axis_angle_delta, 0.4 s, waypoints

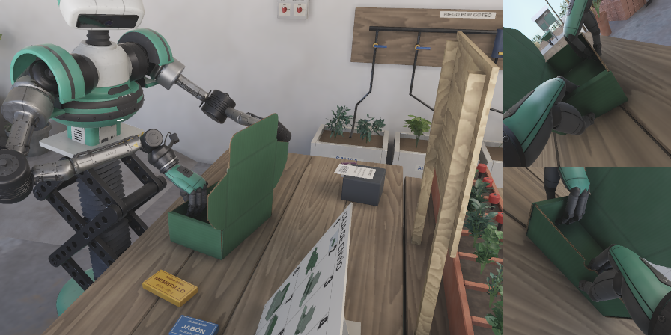R 443 -135 824, 1 -1 -100, 98 17 1, 0, tips 16 39 124, 21 52 126, 4 49 126, -12 45 121, -28 48 110. L 528 4 808, -9 -17 -98, 10 98 -18, 6, tips 16 -40 123, 21 -61 124, 4 -61 123, -12 -62 120, -27 -64 109. Base. Camera 1022 -994 1406, -39 82 -41, 90 43 0

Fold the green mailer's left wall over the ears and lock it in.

right position: 0.0 0.2 -0.4; rotation: 0.34 0.85 0.40 0.6; thumb: 0.2 3.4 -1.8; index: -0.2 -2.3 -1.2; middle: 0.0 -0.5 -0.3; ring: 0.0 -0.2 -0.1; little: 0.0 0.0 0.0
left position: 0.1 -0.3 -2.0; rotation: -0.29 0.94 -0.20 6.8; gripper: 0.1; thumb: 0.1 -1.1 -0.4; index: 0.0 0.1 -0.1; middle: 0.0 -0.1 0.1; ring: 0.0 -0.1 0.1; little: 0.0 -0.1 0.1
base: 0.0 0.0 0.0
